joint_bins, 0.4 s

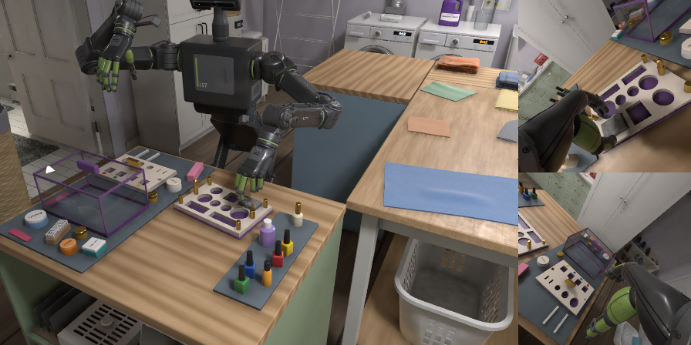R joints 97 31 -52 104 68 -115 59, 474 -131 287, 0 0 -100, 100 0 0, 96, tips 15 -12 123, 21 106 124, 4 106 125, -13 107 122, -28 104 102. L joints 67 52 -52 81 69 -69 5, 603 328 60, 0 0 -100, -96 29 0, 45, tips 15 -17 124, 23 -77 125, 7 -77 126, -10 -41 65, -22 -39 59. Torso joints 354. Base. Camera 1535 667 698, -82 -27 -50, -32 95 1

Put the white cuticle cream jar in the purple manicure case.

128 128 128 128 128 128 128 255 128 128 128 128 128 128 128 128 128 128 128 128 128 128 128 130 128 129 128 128 125 128 118 128 128 128 128 128 128 128 128 128 128 128 128 128 128 128 128 128 128 128
